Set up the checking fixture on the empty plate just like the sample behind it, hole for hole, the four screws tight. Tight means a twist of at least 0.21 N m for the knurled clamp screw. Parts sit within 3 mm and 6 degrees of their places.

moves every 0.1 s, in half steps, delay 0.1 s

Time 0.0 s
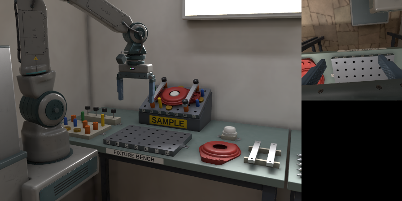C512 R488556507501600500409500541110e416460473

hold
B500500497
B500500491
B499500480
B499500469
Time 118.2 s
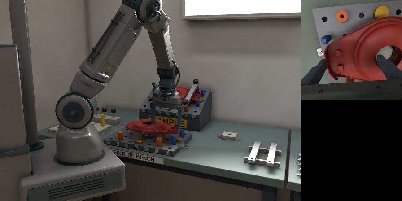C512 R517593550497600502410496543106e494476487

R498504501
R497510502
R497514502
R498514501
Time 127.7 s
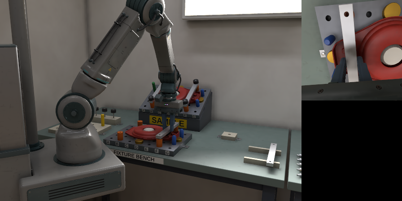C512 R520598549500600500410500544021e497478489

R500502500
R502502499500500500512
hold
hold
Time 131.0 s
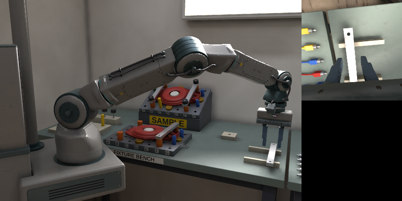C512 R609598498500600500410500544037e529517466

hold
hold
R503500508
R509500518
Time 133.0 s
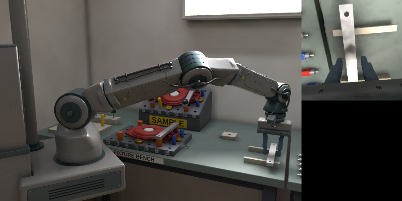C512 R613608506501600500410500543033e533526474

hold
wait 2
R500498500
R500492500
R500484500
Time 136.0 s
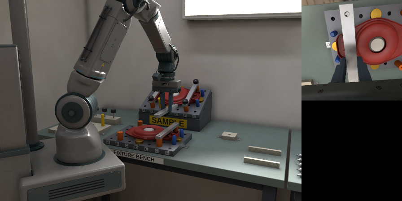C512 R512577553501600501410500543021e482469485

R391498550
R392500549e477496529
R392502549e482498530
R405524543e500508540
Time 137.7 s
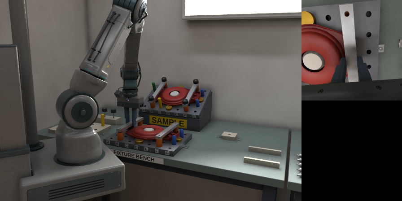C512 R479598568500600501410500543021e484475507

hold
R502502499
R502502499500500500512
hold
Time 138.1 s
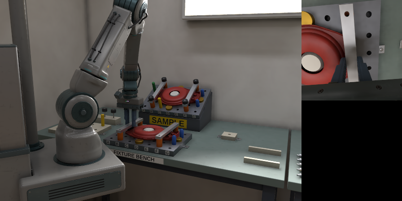C512 R479599568500600501410500543021e484475508

hold
hold
R500498500
R500492500
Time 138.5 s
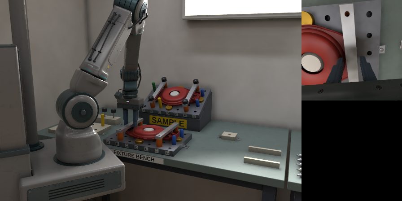C512 R479599568500600501410500543033e484475508

R500484500
R500474500
R500466503500498500500
R493460518500490500500
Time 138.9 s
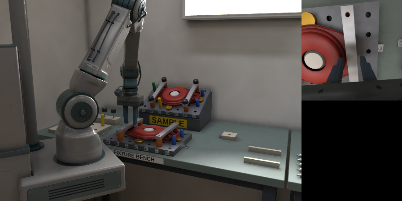C512 R479593569500600501409500542033e482473505

R485462533500480500508
R475472553500470500500e514514522
R468482568500464500500
R466488575500462500500
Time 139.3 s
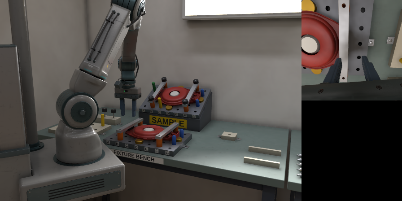C512 R474588578500600501403500525041e484475508

R464492576500460500500
R463496574500460500500
R466498575500462500500
R466498575500462500500
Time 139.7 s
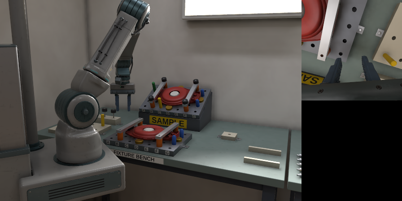C512 R467587594500600500400500498041e487482520

R466500575500462500500e508546561
R464502576500462500500e505550561
R464504576502460499500
R464504573502460499500
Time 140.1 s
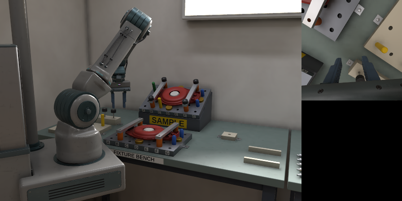C512 R459587611500600500406500467041e487492533

R466506572501462502500
R470512567501466502500
R474518556500470500500
R483520535502480499500
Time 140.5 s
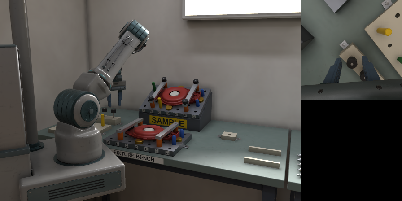C512 R453590624500600500416500446041e484502544

R492520516502490499500
R498512504
hold
hold
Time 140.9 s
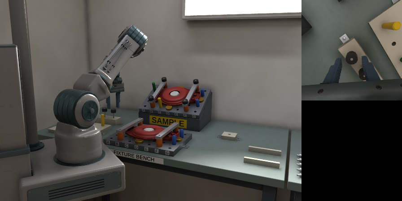C512 R452592625500600500417500444041e483505547

hold
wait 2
R502512499
R502524499
R500528500
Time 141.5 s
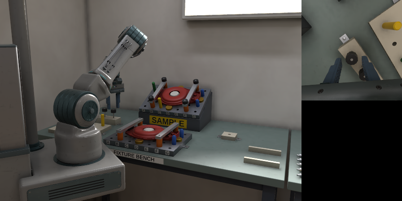C512 R452594625500600500417500444041e484505547

R500522500
R500512500
hold
R500500500
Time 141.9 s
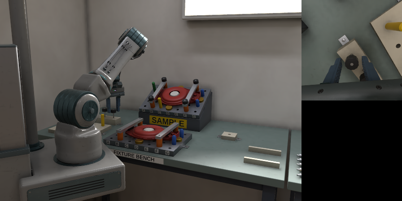C512 R452597625500600500417500444041e484507548

R500500500500500500460
R500500500500500500460
R500500500500500500472
hold
R500498500
R500492500e508502497
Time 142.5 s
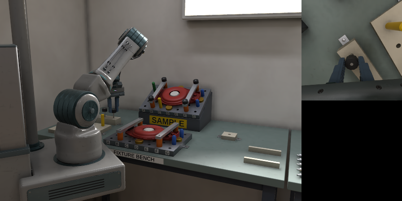C512 R452597625500600500417500444027e484507548

R500482500
R502468499
R500456500
R502444499
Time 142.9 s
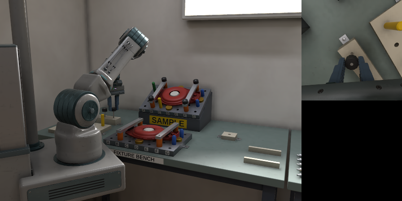C512 R452592625500600501417500444027e484505547

R505438496498498501500
R519434486498486501500
R535438474500474500500
R555452460500466500500
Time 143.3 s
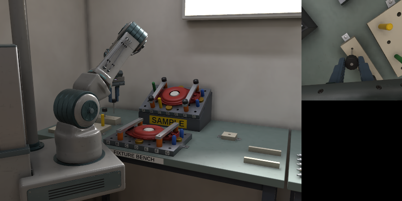C512 R456579622500600500423500437027e485499541

R566466452500462500500e549478445
R571480448500458500500
R571486448500458500500
R570490446500458500500
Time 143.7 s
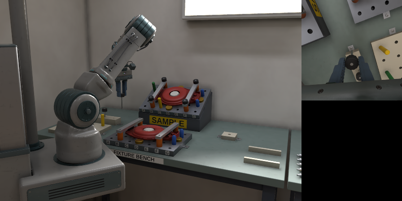C512 R468574614500600501441500419027e495495529

R571492448500460500500
R573496447497460500500
R571496448497460500500e543504444
R571498448500458500500e545508443
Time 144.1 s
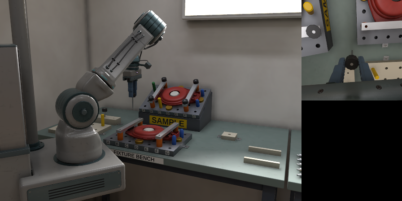C512 R484572601500600500470500405027e503493517

R574500448500458500500e542508439
R573500447500460500500e539508442
R571500448500460500500
R571500448500460500500
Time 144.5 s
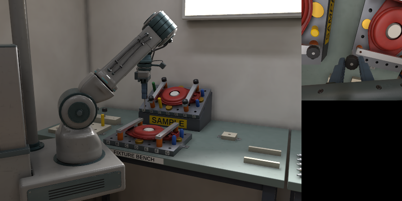C512 R497572592500600501495501400027e511495504

R571502448499458498500
R571504448499458498500
R572504450500458500500
R571506448500460500500e531526445
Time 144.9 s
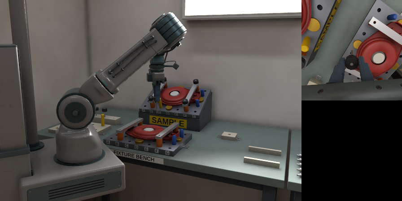C512 R512573581500600500524500403027e517498492

R569508449500460500500
R565512453500462500500
R556516459500468500500
R535520474499480498500
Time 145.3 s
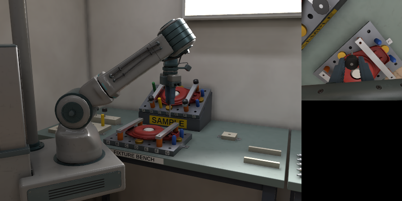C512 R526575571500600501550501413027e522503482

R516520488499490498500
R503514498
hold
hold
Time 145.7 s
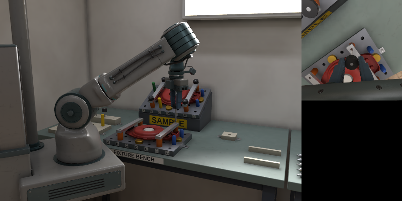C512 R529578569500600500556500417027e523505481

hold
R498504501
R498510501503500500500
R500512500
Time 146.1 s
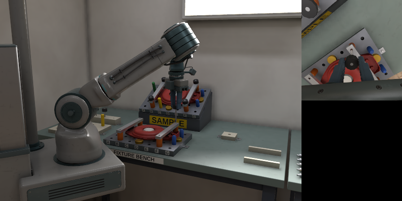C512 R529579569500600501556500417027e523505481

R502512499
R500512500
R498514501
R499512498
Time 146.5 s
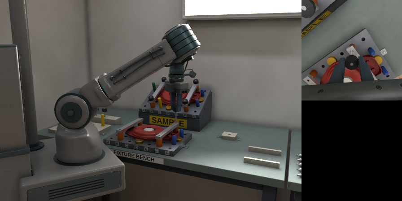C512 R529582569500600501556501417027e524506481

R500512497
R502512499
R500512500
hold
